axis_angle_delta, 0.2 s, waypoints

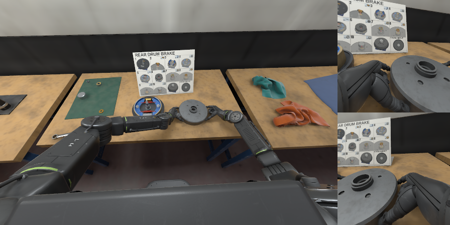R 548 -278 20, 13 69 -71, 98 -18 1, 61, tips 12 -9 103, 11 93 102, 5 37 63, -8 33 56, -18 33 50. L 551 -106 18, 11 -69 -71, -99 -15 -1, 62, tips 13 9 103, 13 -95 101, 5 -36 62, -8 -34 56, -18 -33 50. Base. Head -3 54. Camera 128 -7 644, 58 -3 -82, -5 -100 0

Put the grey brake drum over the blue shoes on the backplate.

right position: -2.8 1.3 0.0; rotation: 0.50 0.03 0.86 0.6; gripper: 4.5; thumb: 0.6 0.4 0.1; index: 0.5 -1.7 0.5; middle: 0.0 0.0 0.1; ring: 0.0 0.0 0.0; little: 0.0 0.0 0.0
left position: -2.7 0.2 0.1; rotation: -0.92 -0.36 0.19 0.3; gripper: 4.8; thumb: 0.5 -0.2 0.1; index: 0.1 0.8 0.3; middle: 0.0 0.0 0.0; ring: 0.0 0.0 0.0; little: 0.0 0.0 0.0
base: 0.0 0.0 0.0
